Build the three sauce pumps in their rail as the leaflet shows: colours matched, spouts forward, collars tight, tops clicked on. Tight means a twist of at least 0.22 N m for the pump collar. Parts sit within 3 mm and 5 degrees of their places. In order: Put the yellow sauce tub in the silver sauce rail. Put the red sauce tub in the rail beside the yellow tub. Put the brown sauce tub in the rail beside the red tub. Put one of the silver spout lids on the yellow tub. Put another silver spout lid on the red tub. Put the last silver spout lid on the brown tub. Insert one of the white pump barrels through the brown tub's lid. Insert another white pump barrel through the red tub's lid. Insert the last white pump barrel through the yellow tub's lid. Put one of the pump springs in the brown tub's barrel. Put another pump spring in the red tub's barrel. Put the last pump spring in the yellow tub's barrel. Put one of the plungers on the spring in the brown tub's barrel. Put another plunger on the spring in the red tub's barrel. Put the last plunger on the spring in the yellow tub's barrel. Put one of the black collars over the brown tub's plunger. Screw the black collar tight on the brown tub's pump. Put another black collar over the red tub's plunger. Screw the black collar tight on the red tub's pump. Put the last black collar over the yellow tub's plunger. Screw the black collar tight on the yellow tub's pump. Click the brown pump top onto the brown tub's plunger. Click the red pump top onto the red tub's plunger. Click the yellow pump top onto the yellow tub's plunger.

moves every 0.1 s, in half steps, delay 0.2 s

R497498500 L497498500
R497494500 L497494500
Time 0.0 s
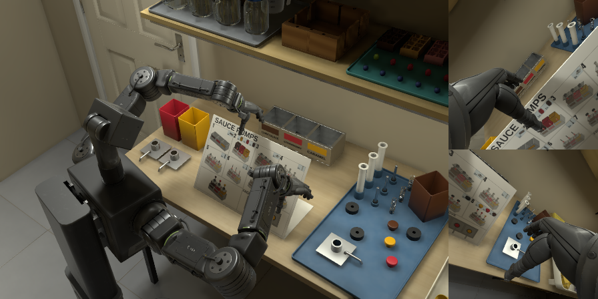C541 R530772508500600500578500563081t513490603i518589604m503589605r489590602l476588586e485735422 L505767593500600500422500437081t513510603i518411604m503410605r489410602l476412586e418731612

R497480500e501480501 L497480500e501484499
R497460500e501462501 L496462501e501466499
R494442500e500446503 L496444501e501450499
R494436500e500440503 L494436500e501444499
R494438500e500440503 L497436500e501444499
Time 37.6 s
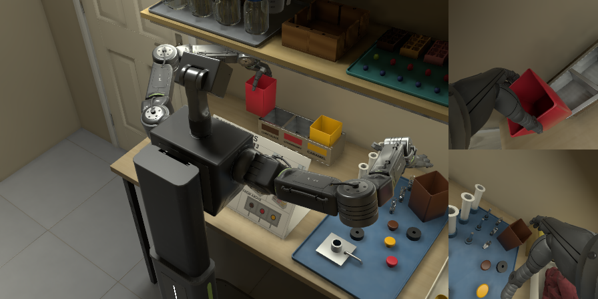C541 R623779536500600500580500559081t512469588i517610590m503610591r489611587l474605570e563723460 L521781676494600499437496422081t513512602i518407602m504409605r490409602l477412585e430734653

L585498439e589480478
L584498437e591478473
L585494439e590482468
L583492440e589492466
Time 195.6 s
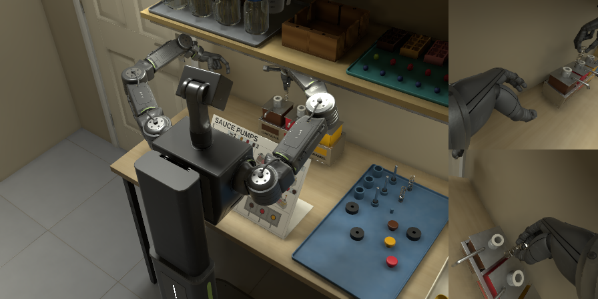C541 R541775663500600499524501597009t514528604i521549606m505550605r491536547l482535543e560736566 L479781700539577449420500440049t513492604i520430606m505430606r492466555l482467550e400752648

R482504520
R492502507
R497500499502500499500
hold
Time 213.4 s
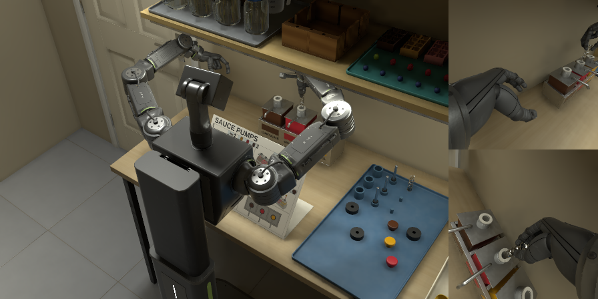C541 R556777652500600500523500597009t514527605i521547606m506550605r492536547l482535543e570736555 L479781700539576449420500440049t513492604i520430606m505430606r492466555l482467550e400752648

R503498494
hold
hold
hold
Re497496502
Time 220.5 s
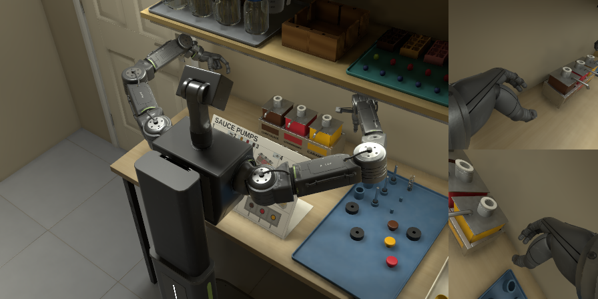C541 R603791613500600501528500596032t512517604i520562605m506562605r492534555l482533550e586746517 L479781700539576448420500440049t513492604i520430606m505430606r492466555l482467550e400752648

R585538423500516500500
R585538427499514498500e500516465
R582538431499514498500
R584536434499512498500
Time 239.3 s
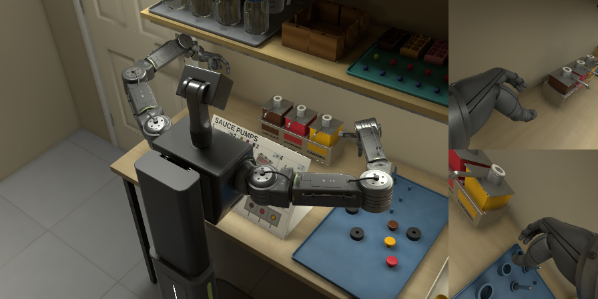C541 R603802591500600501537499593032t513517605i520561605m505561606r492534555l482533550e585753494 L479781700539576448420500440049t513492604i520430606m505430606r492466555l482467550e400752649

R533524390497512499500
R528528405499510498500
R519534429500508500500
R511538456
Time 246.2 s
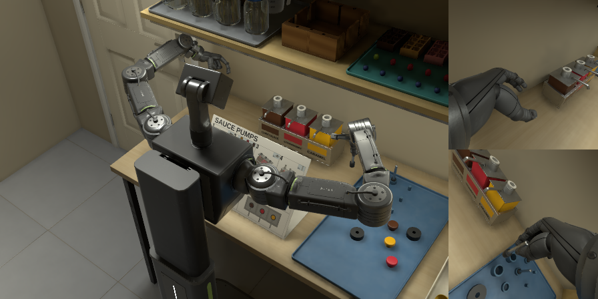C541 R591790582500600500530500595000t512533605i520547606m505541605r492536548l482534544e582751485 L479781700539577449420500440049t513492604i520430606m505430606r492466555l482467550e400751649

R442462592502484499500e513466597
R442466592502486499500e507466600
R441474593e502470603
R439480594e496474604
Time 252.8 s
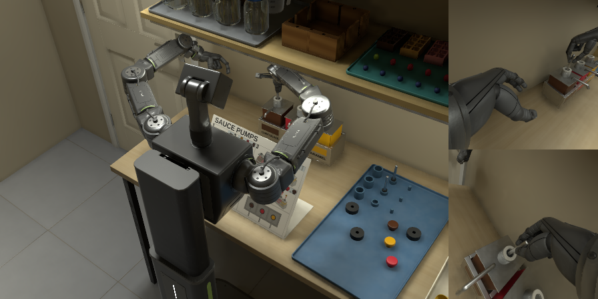C541 R535784669498600509523492597000t513533604i520547606m505541604r492536548l482535544e557741571 L479781700539576448420500440049t513492604i520430606m505430606r492466555l482467550e400751648

R500512496
R500512496
R500512496
R500512496
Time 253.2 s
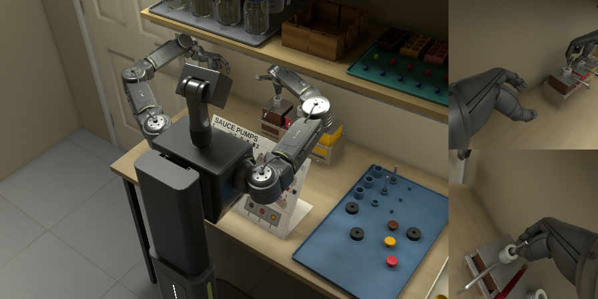C541 R535786669498600509523492597000t513533604i520547606m505541604r492536548l482535544e557742571 L479781700539576448420500440049t513492604i520430606m505430606r492466555l482467550e400751648

R501498497
hold
hold
hold
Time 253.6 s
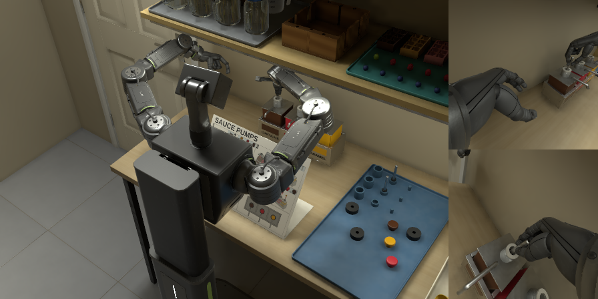C541 R535787669498600509523492597000t513533604i520547606m505541604r492536548l482535544e557743571 L479781700539577449420501440049t513492604i520430606m505430606r492466555l482467550e400751648

hold
Rt501506498i499493498m500500501
Rt500504499i499496499
Rt500501500i500499500m500500499
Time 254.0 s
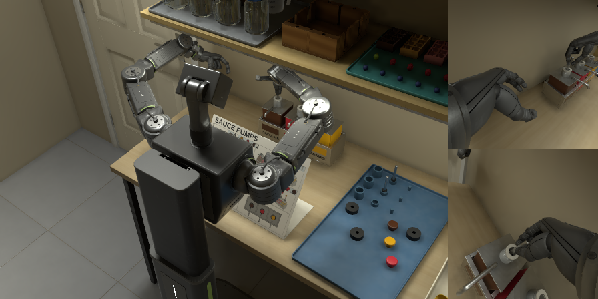C541 R535787669498600509523492597000t513533604i520547606m505541604r492536548l482535544e557742571 L479781700539576449420500440049t513492604i520430606m505430606r492466555l482467550e400751648

Rt500499500i499501500m500501499
Rt500499500i500501500m500502500
R500498496t500498499i499502499m500503500
Rt500497500i500502499m500504500
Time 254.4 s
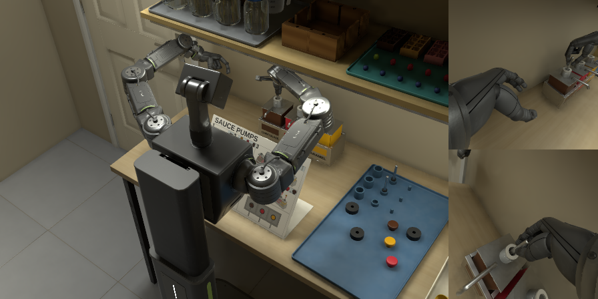C541 R535787669498600509523492597000t513532604i520549606m505541604r492536548l482535544e557742571 L479781700539576449420500440049t513492604i520430606m505430606r492466555l482467550e400751648

Rt500492500i500507499m500513500r500500502l500500501
Rt500487501i500512500m500518501r500498503
Ri500510500r500498503l501498503
Rr500500502l500499502
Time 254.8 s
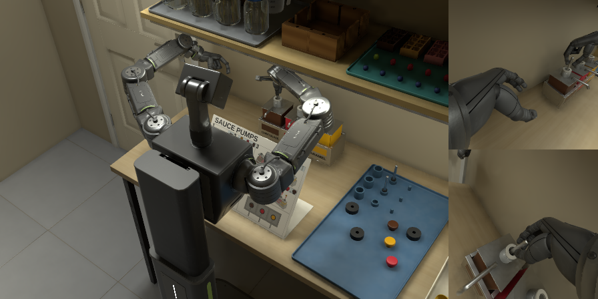C541 R535786669498600509523492597012t513527604i520553605m505550604r492535549l482535544e557742571 L479781700539576449420500440049t513492604i520430606m505430606r492466555l482467550e400751648

Rr500500502
Rl500500501
Rr500500502l500500502
hold
Rr500500502l500499503
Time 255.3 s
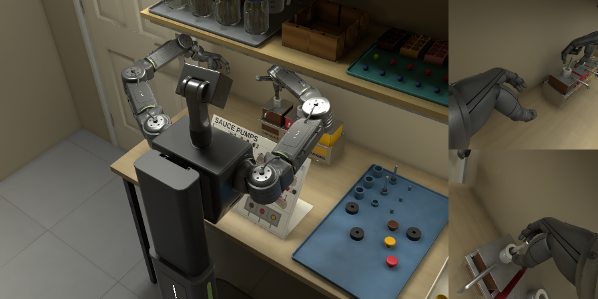C541 R535786669498600509523492597031t513517605i520562605m505561605r492534553l482534547e557742571 L479781700539576448420500440049t513492604i520430606m505430606r492466555l482467550e400751648

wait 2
R508482493
R517466490
R540454477
R557454462
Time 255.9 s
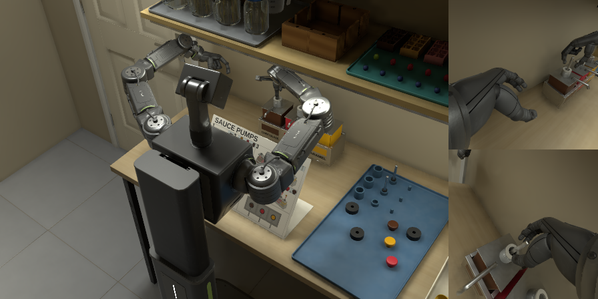C541 R535786669498600509523492597031t513517605i520562605m505561605r492534555l482533550e557742571 L479781700539576448420500440049t513492604i520430606m505430606r492466555l482467550e400751648

R571468442498502501500
R575486430497504499500e555490440
R576502421495504499500e557494432
R576508416495504499500e555496428
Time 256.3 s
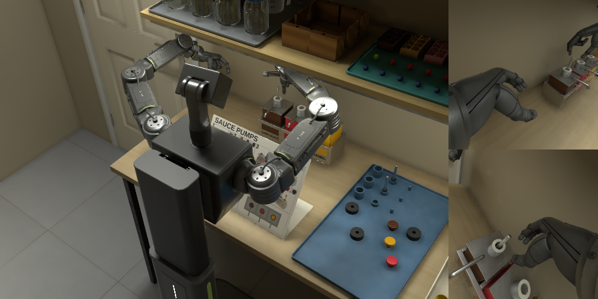C541 R543779664498600509524492597031t513517605i520562605m505561605r492534555l482533550e563740565 L479781700539576448420500440049t513492604i520430606m505430606r492466555l482467550e400751648

R573510415495504499500
R573510415493504500500
R574512417493504500500
R577512418493504500500
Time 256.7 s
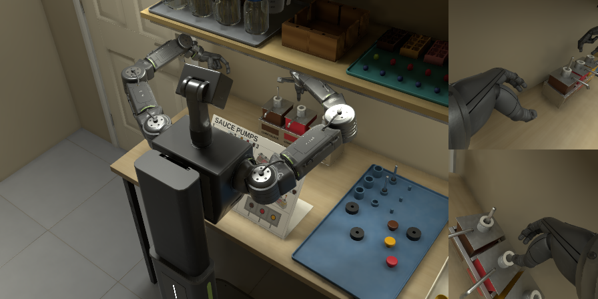C541 R556780651499600507526494596031t513517605i520562605m505561605r492534555l482533550e573739553 L479781700539576448420500440049t513492604i520430606m505430606r492466555l482467550e400751648

R578512415493506500500e534508424
R577512413e531506422
R577514413495506499500e526508422
R574516417495506499500e524512426
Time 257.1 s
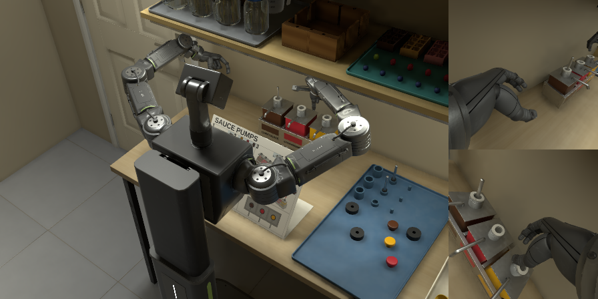C541 R568782637499600503528497596031t513517605i520562605m505561605r492534555l482533550e580740539 L479781700539576448420500440049t513492604i520430606m505430606r492466555l482467550e400751648

R572522421496506500500e519516429
R568528423497506499500
R568532423498506501500
R567530421500506500500
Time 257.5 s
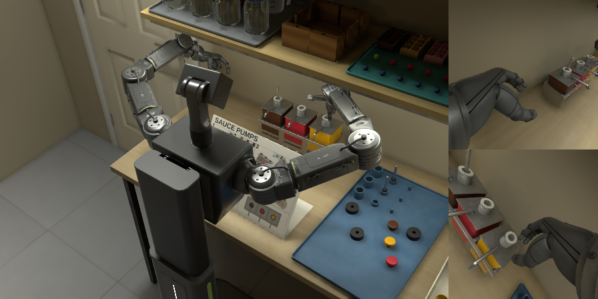C541 R581785624500600501532499595031t513517605i520562605m505561605r492534555l482533550e585742526 L479781700539576448420500440049t513492604i520430606m505430606r492466555l482467550e400751648

R569534416500508500500
R568536414500508500500
R569536416498508501500e500520433
R571536419497506499500e497516435
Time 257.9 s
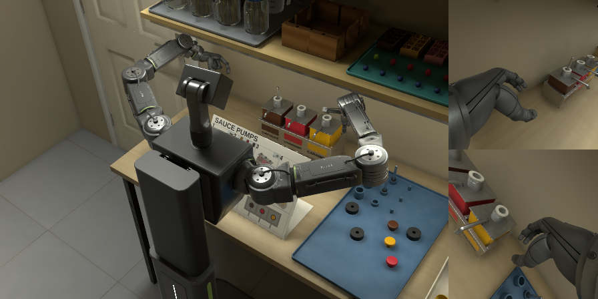C541 R593790611500600501535499594031t513517605i520562605m505561605r492534555l482533550e587746513 L479781700539576448420500440049t513492604i520430606m505430606r492466555l482467550e400752648

R569534420499506498500
R569534420499508498500
R568536423500508500500
R568538423500510500500
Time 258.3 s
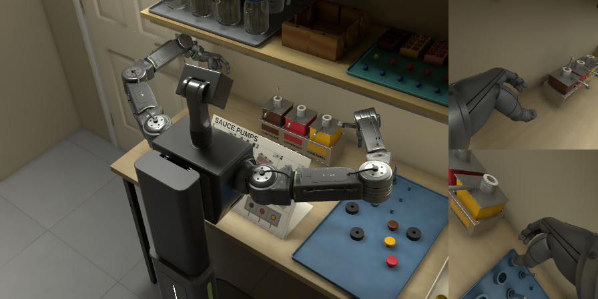C541 R605796597500600500539500592031t513517605i520562605m505561605r492534555l482533550e586750500 L479781700539576448420500440049t513492604i520430606m505430606r492466555l482467550e400751648

R569542425500510500500
R568544426500510500500
R557548439
R542550452499506498500
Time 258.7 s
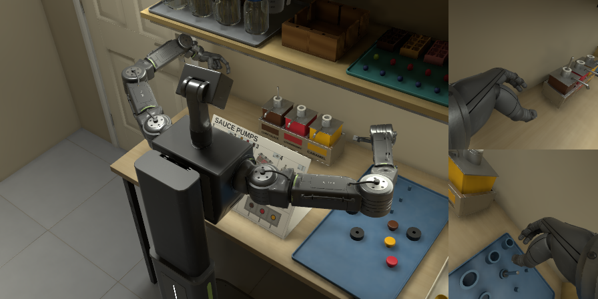C541 R616803584500600500544500590031t513517605i520562605m505561605r492534555l482533550e585753491 L479781700539577449420500440049t513492604i520430606m505430606r492466555l482467550e400751649

R523546472
R509538488
R501524495
hold
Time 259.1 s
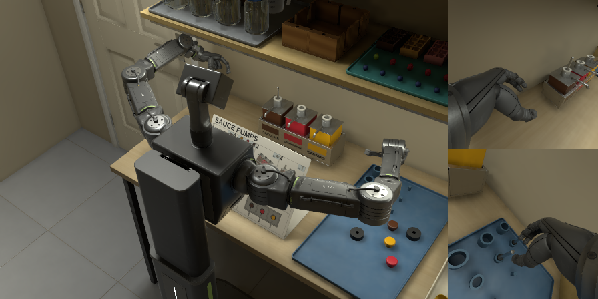C541 R624811576500600500547500588031t513517605i520562605m505561605r492534555l482533550e584756487 L479781700539577449420500440049t513492604i520430606m505430606r492466555l482467550e400751649

hold
hold
hold
hold
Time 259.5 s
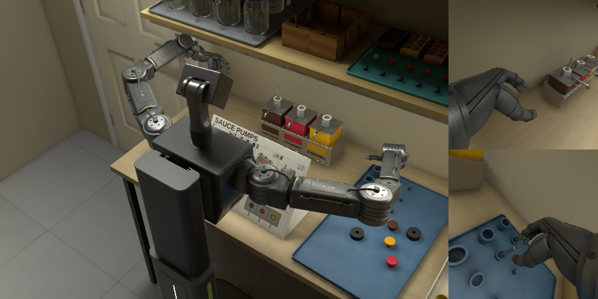C541 R625815575500600500547500588031t513517605i520562605m505561605r492534555l482533550e584757488 L479781700539577449420500440049t513492604i520430606m505430606r492466555l482467550e400751649

hold
R497498502
hold
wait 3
R499506498
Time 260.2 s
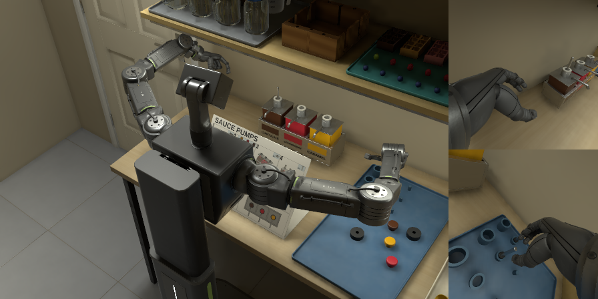C541 R625814576500600500547500588031t513517605i520562605m505561605r492534555l482533550e584757488 L479781700539577449420500440049t513492604i520430606m505430606r492466555l482467550e400751649

R500514500
R501526502
R501534502e505502513
R498536501
R497532499
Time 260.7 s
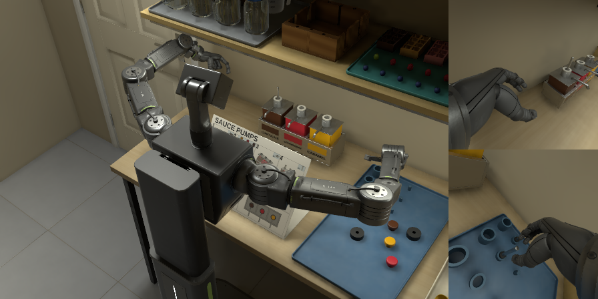C541 R625817576500600500547500588031t513517605i520562605m505561605r492534555l482533550e584757488 L479781700539577449420500440049t513492604i520430606m505430606r492466555l482467550e400751649

R499524498
R499518498
R499512498
hold
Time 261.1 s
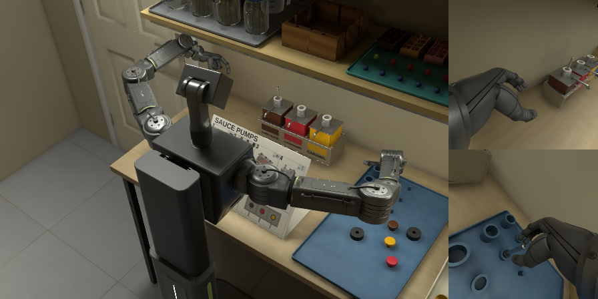C541 R625822576500600500547500588031t513517605i520562605m505561605r492534555l482533550e584758490 L479781700539577449420500440049t513492604i520430606m505430606r492466555l482467550e400751649

hold
hold
hold
Rt500506500i500495500m500495500
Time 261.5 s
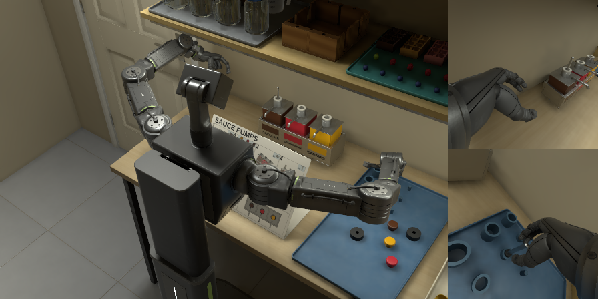C541 R625824576500600500547500588031t513517605i520562605m505561605r492534555l482533550e584758490 L479781700539577449420500440049t513492604i520430606m505430606r492466555l482467550e400751649

hold
Rt500506500i500495500
Rt500505500i500495500m500495500
Rt500504500i500495500
Rt500505500i500495500m500495500
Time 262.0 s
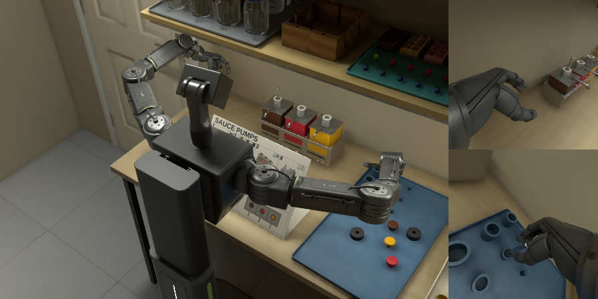C541 R625824576500600500547500588020t513524605i520556605m505556605r492534555l482533550e584758490 L479781700539577449420500440049t513492604i520430606m505430606r492466555l482467550e400751649

Rt500505500i500495500m500495500
Rt500505500i500495500m500495500
Rt500505500i500494500m500495500
Rt500505500i500494500m500495500
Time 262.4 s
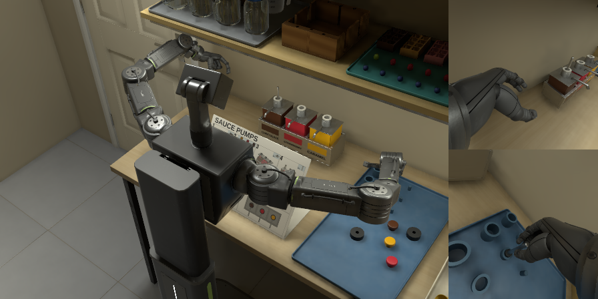C541 R625824576500600500547500588009t513529605i520550606m505550605r492534555l482533550e584758490 L479781700539577449420500440049t513492604i520430606m505430606r492466555l482467550e400751649

Ri500494500m500495500
Rt500503499i499498499m500499500
Rt500508497i498497498m500498498r500500499l500500499
Rt501510496i498496497r500500497l501500498
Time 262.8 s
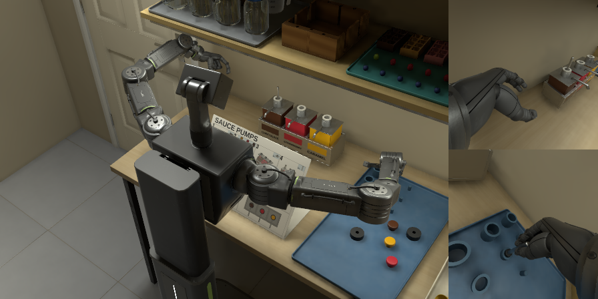C541 R625824576500600500547500588001t513532606i521545606m505546606r492534555l482533550e584758490 L479781700539577449420500440049t513492604i520430606m505430606r492466555l482467550e400751649

Rt501513496i499496498m500495498
Rt501510497m500495499l501500498
Rr500500498l500500498
Rr500500498l500500498
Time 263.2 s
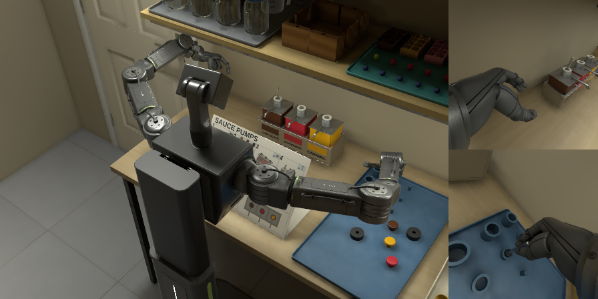C541 R625824576500600500547500588000t512533605i520545606m505546605r492534553l483533548e584758490 L479781700539577449420500440049t513492604i520430606m505430606r492466555l482467550e400751649

Ri499494498m499495497r500500498
hold
R499494498r499501499l500501499
R499480498501500502500
R499458498
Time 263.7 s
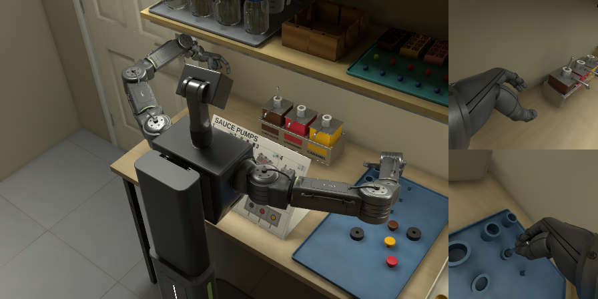C541 R625824576500600500547500588000t513534605i520543605m505546605r492534550l482533546e584758490 L479781700539577449420500440049t513492604i520430606m505430606r492466555l482467550e400751649

R499430498
R498408501
R488400512500498500500
R474404527500494500500r500501499l500501499
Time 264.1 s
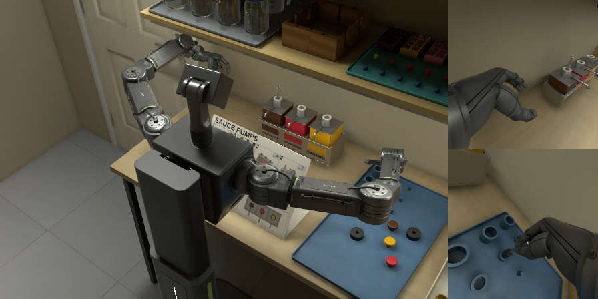C541 R625819576500600500547500588000t513534605i520543605m504546605r491535550l482534545e584757489 L479781700539577449420500440049t513492604i520430606m505430606r492466555l482467550e400751649

R457414541500490500500t501509497
R446422555500488500500e508472533
R438428560500488500500
R435432559500488500500
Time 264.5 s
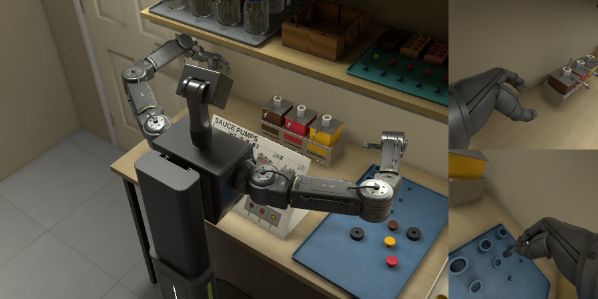C541 R622803580500600500545500589000t513534605i520543605m504546605r491535549l482534545e584754489 L479781700539577449420500440049t513492604i520430606m505430606r492466555l482467550e400751649

R431442561500490500500
R428450567500490500500
R426458571500492500500
R423462575501492502500e504472567
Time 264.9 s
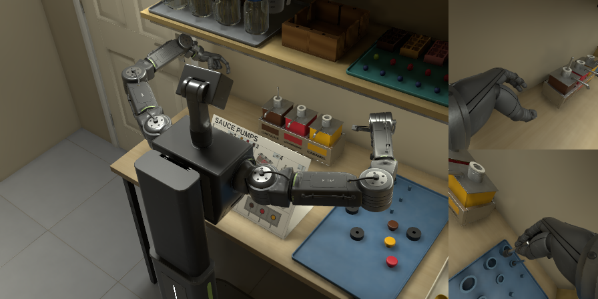C541 R611791590500600500539500592000t513534605i521543605m504546605r491536549l482535544e585749495 L479781700539577449420500440049t513492604i520430606m505430606r492466555l482467550e400751649

R421466574501492502500
R422466573500492500500
R421466572500492500500
R424466572
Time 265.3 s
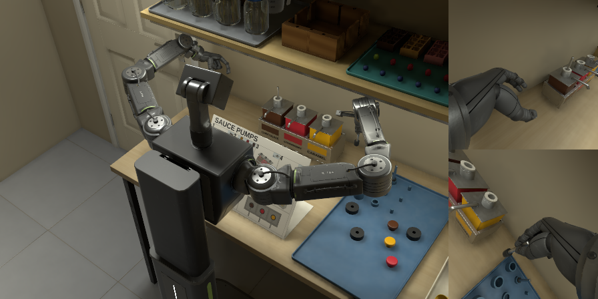C541 R599785603500600500534500594000t513534604i521543605m504546605r491536549l482535544e586745506 L479781700539577449420500440049t513492604i520430606m505430606r492466555l482467550e400752649

R424466572503494501500
R426468571502494499500e485474578
R429472572502492499500e482474580
R430480574500492500500e478478585
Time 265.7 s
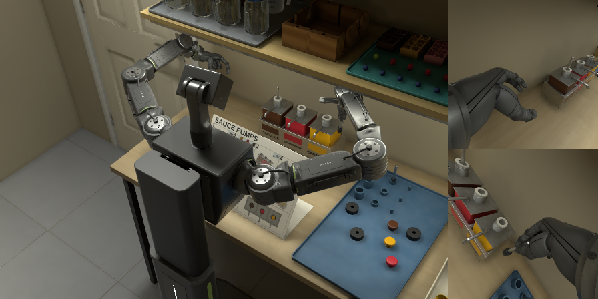C541 R586779616500600500531500595000t514535604i520542605m504546605r491536549l482535544e585741518 L479781700539577449420500440049t513492604i520430606m505430606r492466555l482467550e400752648

R433486579501494502500e474484587
R432492582501494502500
R433494583502494499500
R431494584502494499500
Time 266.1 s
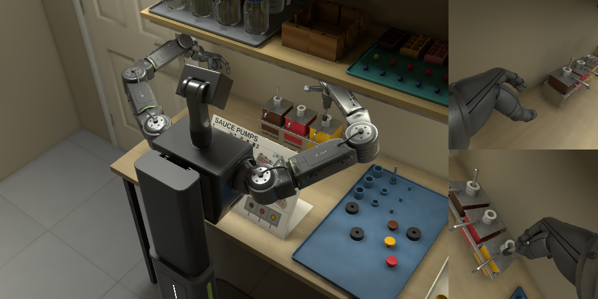C541 R574775629500600500527501596000t514535604i520542605m504546605r491536549l482535544e582737532 L479781700539577449420500440049t513492604i520430606m505430606r492466555l482467550e400751648

R437496579
R444496567
R456500551e464498558
R468502537e471498542
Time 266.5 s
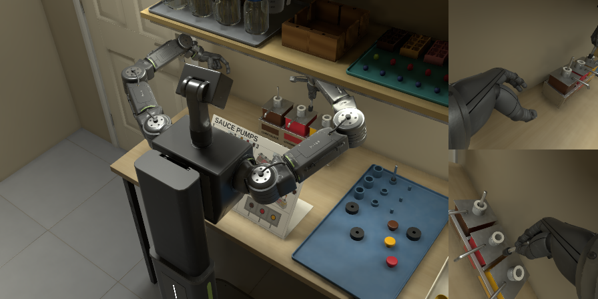C541 R563775644500600499524501597000t514535604i520542605m504546605r491536549l482535544e576736547 L479781700539577449420500440049t513492604i520430606m505430606r492466555l482467550e400751648

R482502520t500507498m501496498
Rt500505498i499498499
Rr500500501
Rl501499501
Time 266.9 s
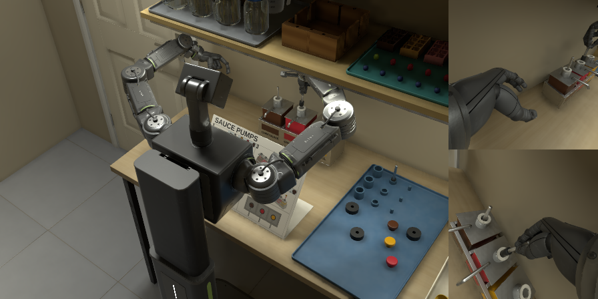C541 R556775651500600500523500597000t514535604i520542605m505546605r491536549l482535544e571735555 L479781700539577449420500440049t513492604i520430606m505430606r492466555l482467550e400751648

Rr500499501
hold
hold
hold
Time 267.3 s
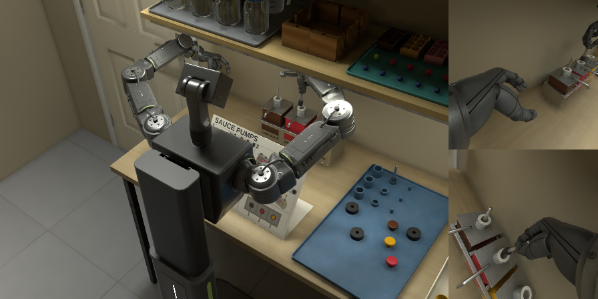C541 R556775652500600500523500597000t514535604i521543605m505546605r491535550l482534545e570735555 L479781700539577449420500440049t513492604i520430606m505430606r492466555l482467550e400751648

R501498495
hold
R501498495
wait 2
R500502496501498497500
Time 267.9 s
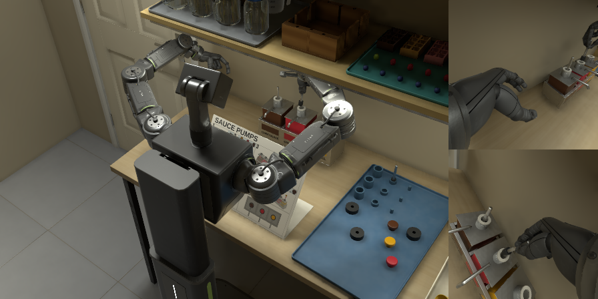C541 R556775652500600500523500597000t514535604i521543605m505546605r491535550l482534545e570735555 L479781700539576448420500440049t513492604i520430606m505430606r492466555l482467550e400751648

R500504493503498494500
R499506491505500493500
R499506491506500490500
R499506491504500491500
R498506492504500491500
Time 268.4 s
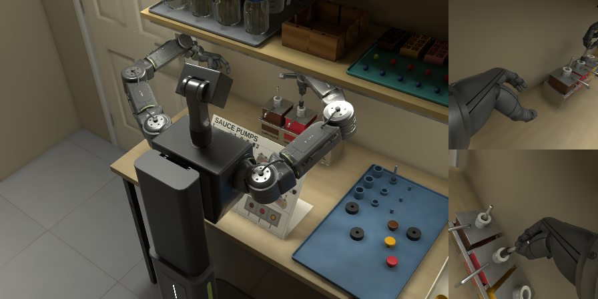C541 R556776651503600502523497597000t514535604i521543605m506546605r491535550l482534545e571735554 L479781700539576448420500440049t513492604i520430606m505430606r492466555l482467550e400751648

hold
hold
hold
hold
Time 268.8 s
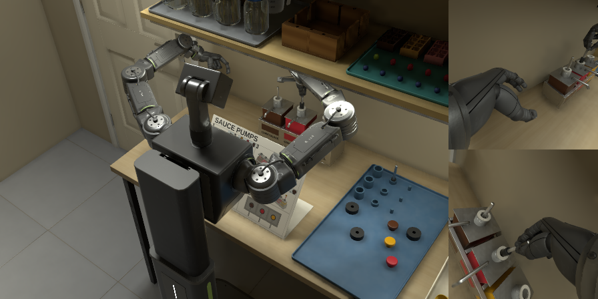C541 R556777651508600504523495597000t514535604i521543605m506546605r491535550l482534545e571735554 L479781700539576448420500440049t513492604i520430606m505430606r492466555l482467550e400751648

R501500497
hold
R499502498
R499504498
R499504498
R501506497
R501506497
